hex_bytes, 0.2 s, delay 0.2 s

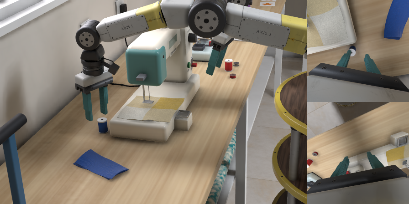R 171 651 1647, -27 95 14, -45 0 -89, 64. L -221 706 1446, -5 100 5, -72 0 -70, 48. Camera 1586, -2 42 91, 100 6 0

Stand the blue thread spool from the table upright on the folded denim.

8008028008008007FF6AA7D176B87180B81775C8FA
